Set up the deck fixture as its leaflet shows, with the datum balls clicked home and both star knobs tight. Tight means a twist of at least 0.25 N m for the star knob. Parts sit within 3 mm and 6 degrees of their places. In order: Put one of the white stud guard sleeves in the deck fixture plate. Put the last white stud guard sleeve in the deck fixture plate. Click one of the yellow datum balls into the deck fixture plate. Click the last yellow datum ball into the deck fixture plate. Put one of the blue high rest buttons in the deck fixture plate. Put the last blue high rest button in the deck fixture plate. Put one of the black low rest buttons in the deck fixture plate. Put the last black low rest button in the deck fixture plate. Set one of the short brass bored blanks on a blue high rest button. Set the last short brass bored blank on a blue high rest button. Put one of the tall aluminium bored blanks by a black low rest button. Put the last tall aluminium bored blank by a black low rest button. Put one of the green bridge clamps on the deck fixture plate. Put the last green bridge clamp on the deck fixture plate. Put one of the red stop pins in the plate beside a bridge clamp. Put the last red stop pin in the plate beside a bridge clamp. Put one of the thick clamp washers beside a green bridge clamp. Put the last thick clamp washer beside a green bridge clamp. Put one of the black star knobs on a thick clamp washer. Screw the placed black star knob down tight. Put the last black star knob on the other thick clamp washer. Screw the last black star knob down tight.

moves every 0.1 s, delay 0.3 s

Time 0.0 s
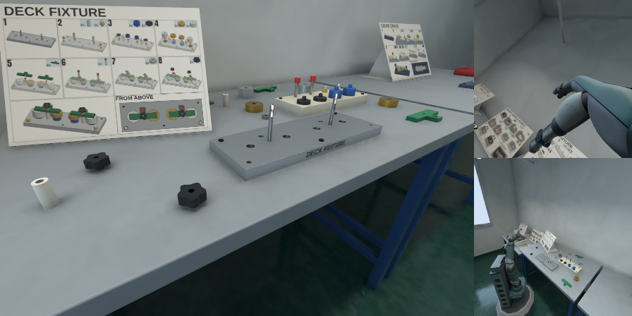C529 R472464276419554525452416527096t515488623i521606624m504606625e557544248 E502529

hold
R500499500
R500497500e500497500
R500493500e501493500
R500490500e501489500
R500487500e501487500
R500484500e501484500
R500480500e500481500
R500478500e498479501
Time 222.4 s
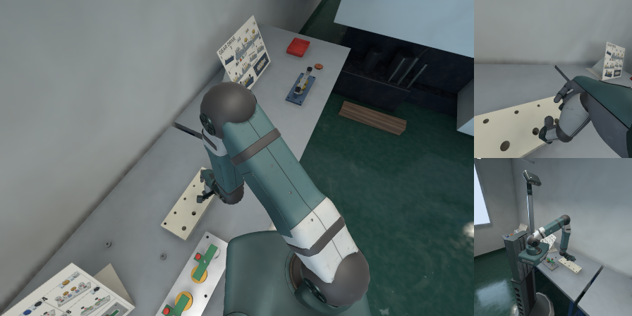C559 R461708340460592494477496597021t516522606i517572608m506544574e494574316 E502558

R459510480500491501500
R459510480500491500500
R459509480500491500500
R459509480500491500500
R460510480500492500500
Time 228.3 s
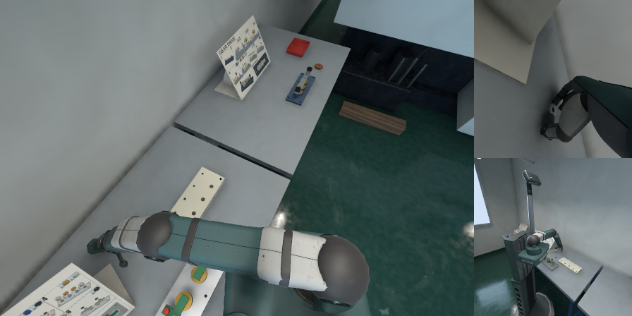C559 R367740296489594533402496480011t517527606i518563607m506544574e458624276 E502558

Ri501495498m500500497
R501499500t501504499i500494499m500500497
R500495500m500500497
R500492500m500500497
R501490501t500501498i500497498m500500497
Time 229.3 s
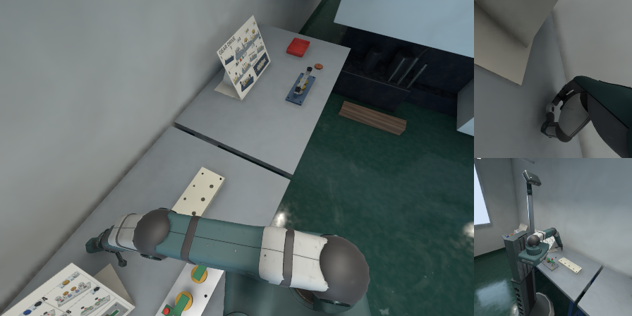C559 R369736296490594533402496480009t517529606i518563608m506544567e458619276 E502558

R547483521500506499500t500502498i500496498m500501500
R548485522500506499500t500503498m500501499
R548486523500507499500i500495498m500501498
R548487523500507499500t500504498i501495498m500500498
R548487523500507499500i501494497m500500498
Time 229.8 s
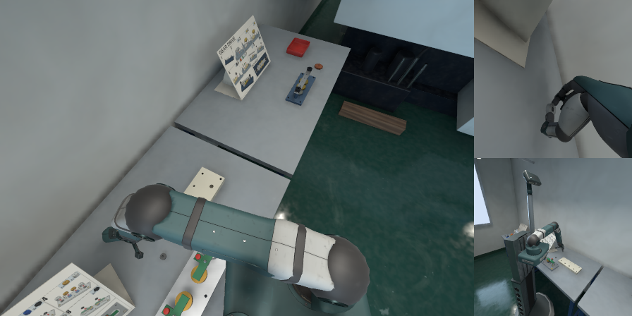C559 R388726304492594534401495488010t517529607i518563608m506544566e461599282 E502558

R549487523500508499500t500504497
R549488524500508500500
R549489524500509500500i501494498
R549489524500509499500
R549489524500510499500
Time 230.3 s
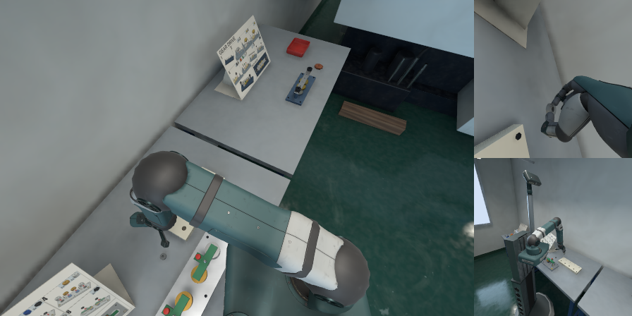C559 R414719315496594534400496501009t517529607i518562608m506545563e468585290 E502558

R549490524500510499500
R549490524500511499500
R550490524500511500500
R550491523500512500500
R550492524500512499500
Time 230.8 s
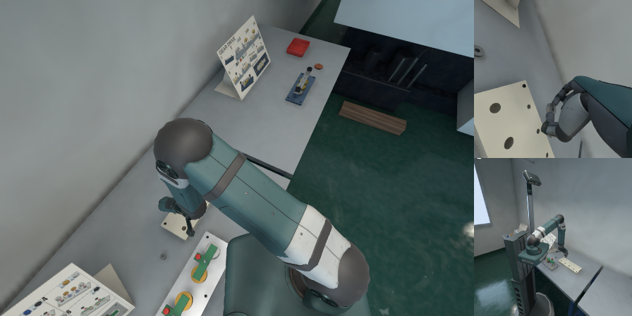C559 R440713326502594534402496518009t517530607i518563608m506545563e478576300 E502558

R550493524500513499500
R550493524501513500500
R550495524501514500500
R547497522500513499500
R537502517500510499500
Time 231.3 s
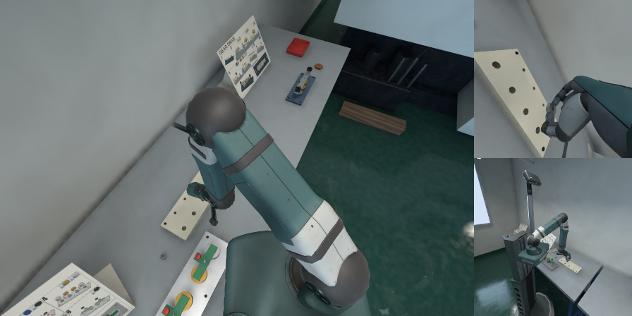C559 R466708337510594532408496539009t517530607i518563608m506545563e491570310 E502558

R525505513500507500500
R513504507500504500500t500503498i501495498
Rt500501499i501497499
R502500501t499500499m500500501
Rm500500502
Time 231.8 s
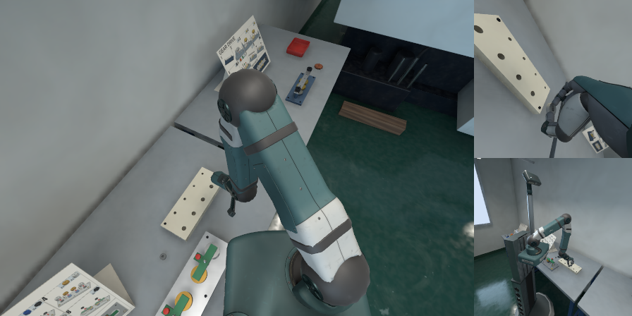C559 R487708346516594530418496557009t517530607i518563608m506545563e502570319 E502558

Rm500499503
Ri500497499
B499500503
B496500510
B491500522
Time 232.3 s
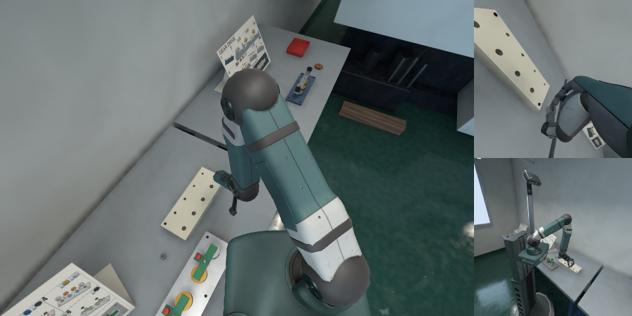C559 R488708347517594530419496558010t517529607i518563608m506544565e503570320 E502558

B486500534
B482499545
B478499555
R500500499 B474499563
B472498568
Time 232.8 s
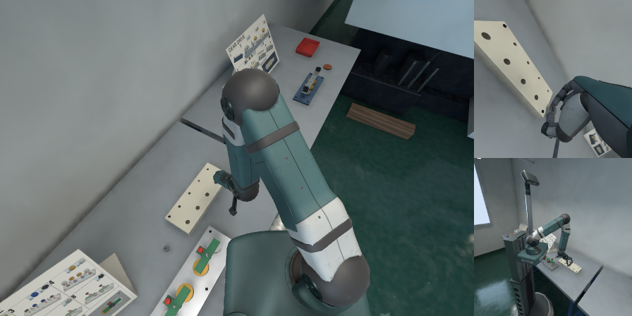C559 R488708346517594530419496558010t516529607i518563608m506544566e503570319 E502558

B470498574
B468498577
R500499500 B467498579
R500499500500499500500 B467497580
B469498577
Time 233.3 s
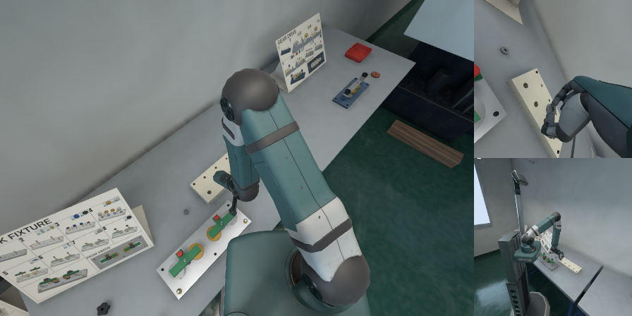C559 R488708346517594530418496558010t516529607i518563608m506544566e503570320 E502558

R500500500 B470498570
B473498565
B475498560
B479499550
R501500500 B483499539
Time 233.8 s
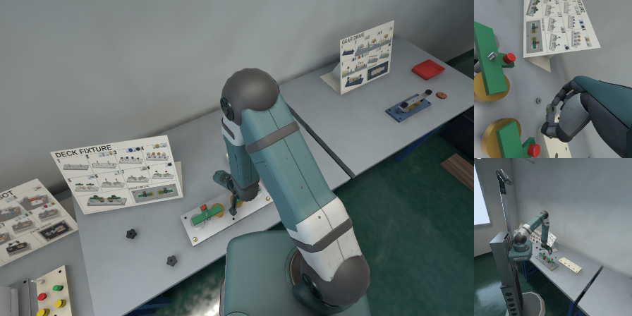C559 R488708347517594530418496557010t516529607i518563608m506544566e504570320 E502558

B488499530
B493499518
R500500501500500500500 B497499507
R501501502
R501500501
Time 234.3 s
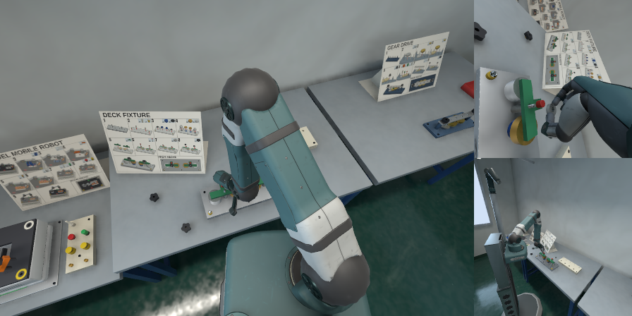C559 R488708347517594530418496557010t516529607i518563608m506544566e503570320 E502558

hold
hold
hold
hold
R500504499 B500500500
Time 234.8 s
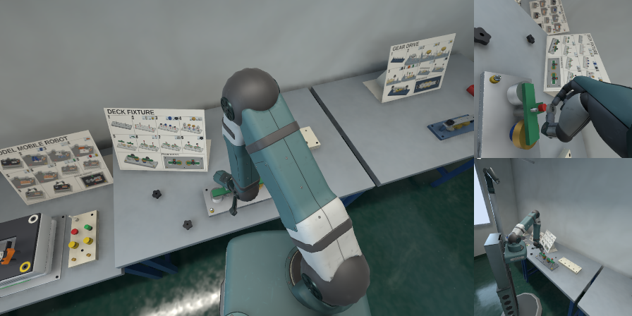C559 R488708347517594530418496557010t516529607i518563608m506544566e503570320 E502558

R500508498
R499509499
R499508499
R500505499
hold
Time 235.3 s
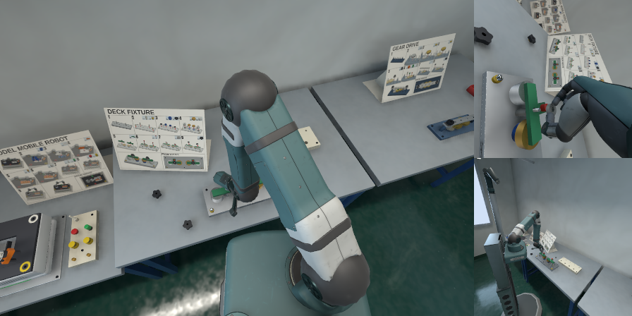C559 R488710346517594530418496557010t516529607i518563608m506544566e503572321 E502558

hold
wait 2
Rt501502498m500500501
hold
hold
R499503499498499499500
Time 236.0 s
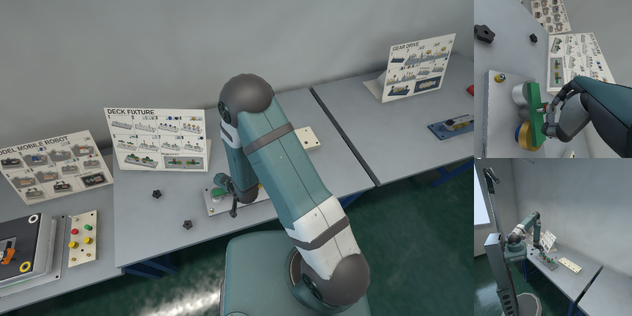C559 R488712346517594530418496557010t516529607i518563608m506544566e502574322 E502558

R499506498497499498500
R499508499498499498500
R500509500
R500509500
R500509500
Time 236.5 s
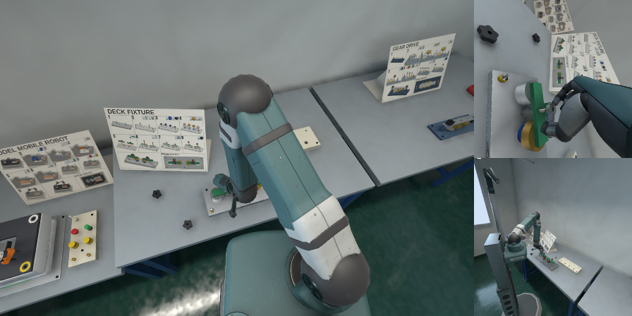C559 R488714346518594528418499557009t517529606i518563608m506544567e501575322 E502558

R500509500t499501499
R500507500
R500504500
hold
hold
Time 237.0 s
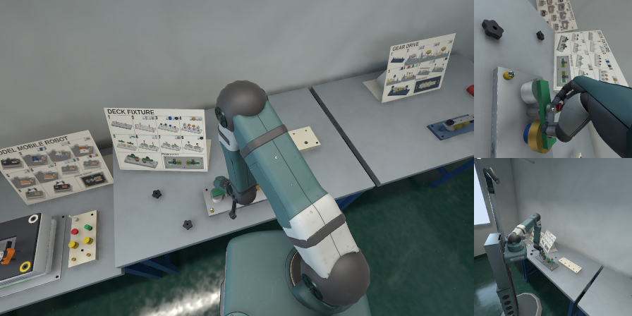C559 R488719345519594528417500556010t517529606i518563608m506544567e500580324 E502558

R500501500i500499500
Rt501500500i500499500
Rt500498500i500502500
hold
hold
hold
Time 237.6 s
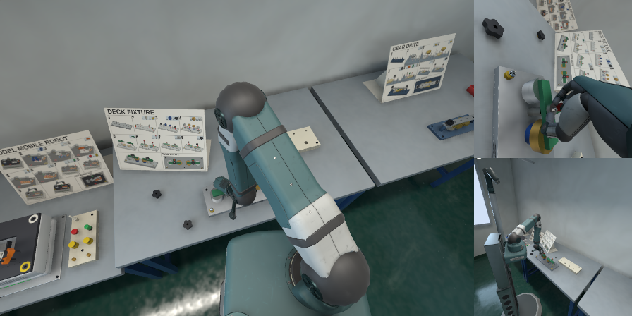C559 R487719345518594528417500556010t517529606i518563608m506544567e500581324 E502558

R500495501t499497500i499504501
R500486501500501500500i499505501
R503483507499505502500t500495500i499508500m500500502
R508487517497513506500m500500505
R511494526495519509500m500500505
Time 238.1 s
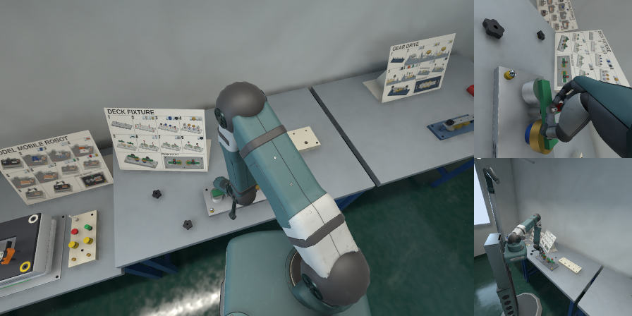C559 R487719345518594528417500556013t517526606i518565608m506544567e500580324 E502558

R514500533494523512500i500501500m500500504
R516504536494526513500m500500503
R517507537495526514500
R517509537495525514500
R518511537495525515500
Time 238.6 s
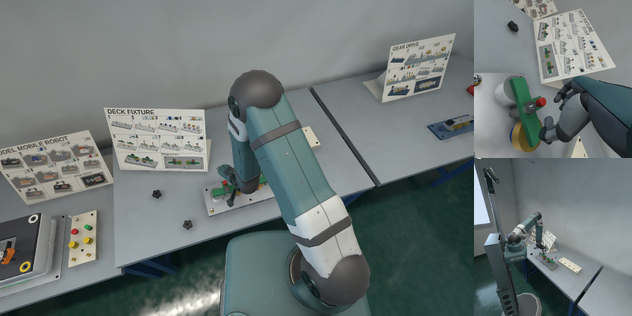C559 R491714355512598517435494576022t517521606i517573608m506544572e507575325 E502558

R518512537496525515500
R519515538497525516500
R519517538497525516500
R519521537497524515500
R516522530498519513500
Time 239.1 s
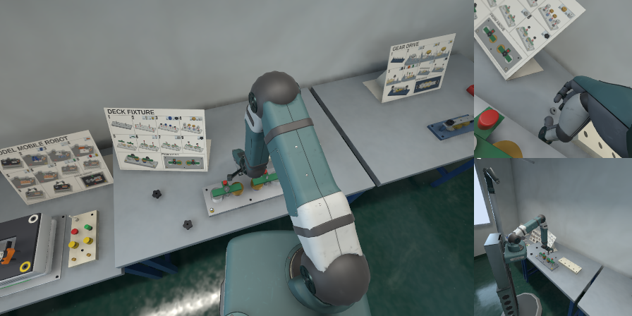C559 R499719374490599507480491598022t517521606i517572608m506544574e517582333 E502558

R511520520499513508500
R507514510500507504500
R504506503
hold
R501500500
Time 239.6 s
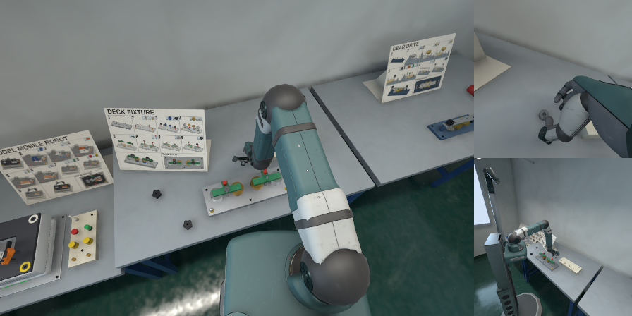C559 R506730391468594510519496598022t517521606i517572608m506544574e524596339 E502558

R501500500500500500500
R500500500
hold
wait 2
R498506501
R496513501500499500500
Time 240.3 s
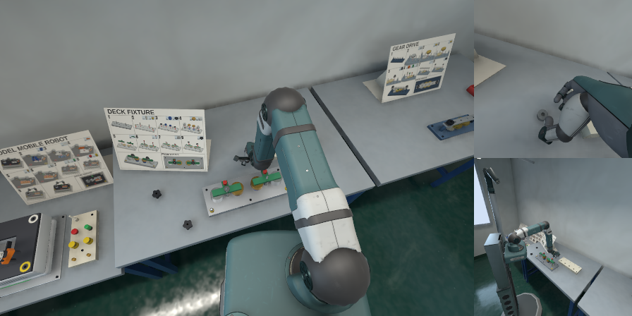C559 R507731392467594511521496598022t517521606i517572608m506544574e525598340 E502558

R494517502
R494519501500499500500t500505500i500495500
R495515501
R497510501i501495500
R499505500i501495500
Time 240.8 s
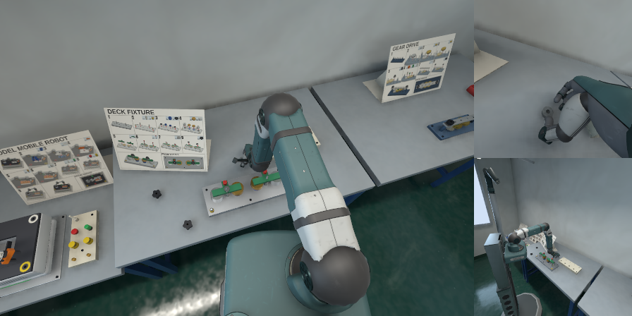C559 R505737393467594510520496598022t517521606i517572608m506544574e524602341 E502558

Rt500501501i500495500
Rt500501501i500495500
Rt500502501i500495500
Rt501503502i501495500
R501503501501500500500t500499501i500499499
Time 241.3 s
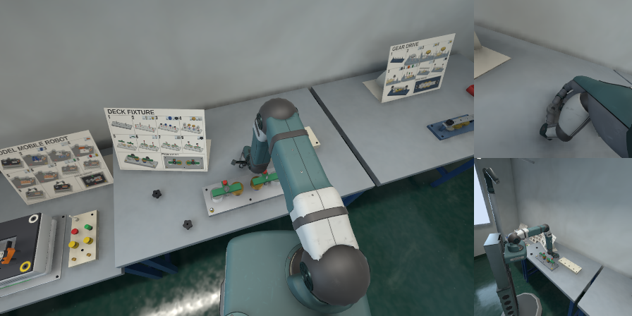C559 R504740393467594510520497598013t517526605i518564608m506544574e523607342 E502558

Rt500501500i501498498m500500499
Rt500503499i501496497m500500497
R500502501t500504500i501495498
R500499501t499504500i500494498m500500497
R500495501i501493497m500500497
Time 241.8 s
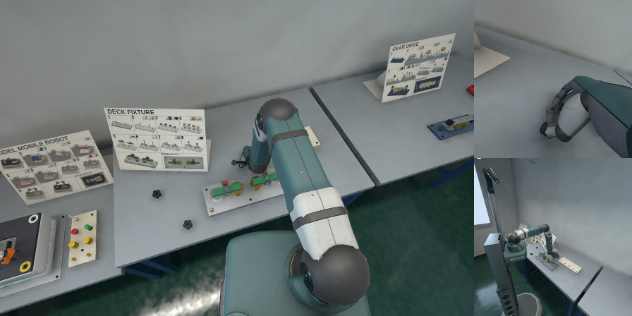C559 R504740393467594510519496598010t518528605i518562607m506544574e523607342 E502558

R501492501m500500497
R501490500t499501499i501495498m500500497
R503486497t499500499i500496499m500500497
R505480494
R512472485500502500500
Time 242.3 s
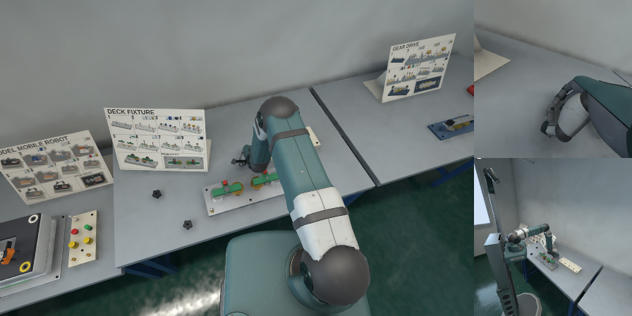C559 R504738393467594511519496598009t518530607i518563608m506544569e523605341 E502558

R519467475500503500500
R524467468500504500500i501497498
R526470464499504500500t500502499i501496498
R528474462499505500500m500501499
R529477461500506500500t500503498i501495497m500501498
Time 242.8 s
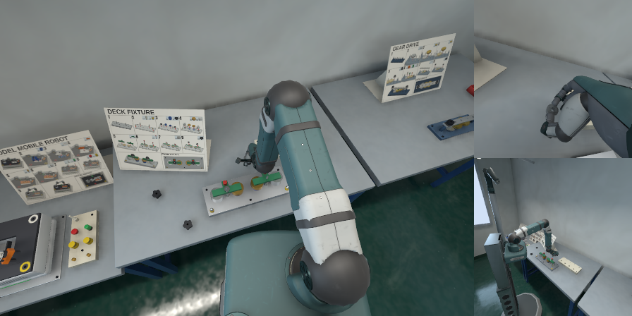C559 R510724385467594512523495597009t517529606i518562609m506544566e526592339 E502558

R530482460500506500500t500503498
R528488462499506500500t500504498i501494497m500501498
R522497471499505500500
R514505482500504500500
R507506492t500502498i501494497m500500499
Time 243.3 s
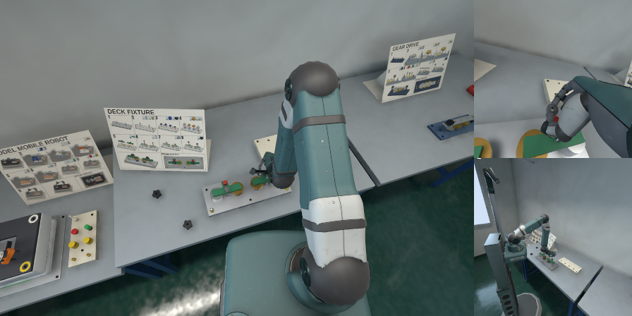C559 R525712364469594515533495594009t518530606i518563608m506545564e534577334 E502558

R503503497t499500498i500496498
Rt499500499m500499501
Rm500499503
hold
Rm500500502
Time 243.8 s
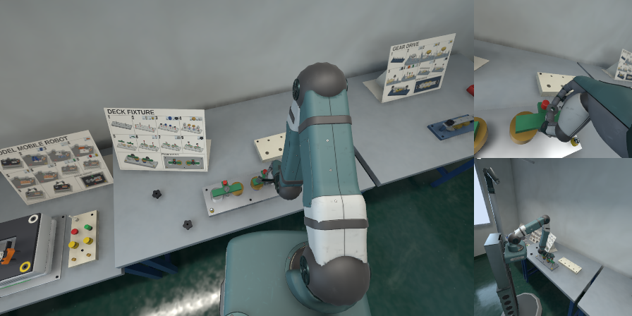C559 R530713357470594517537496593010t518529606i518563608m506545563e539579335 E502558

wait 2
R500502500498502501500
R500505501496503503500
R499508501
R500509500499501501500
R500510500
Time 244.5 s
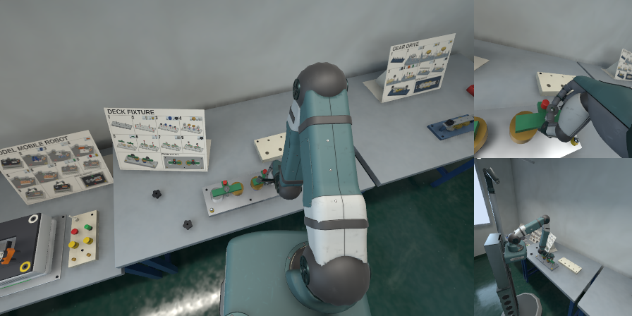C559 R530713357469594516538497593010t517529606i518562608m506544566e539579335 E502558

R500510500
R500509500
R500508500
hold
hold
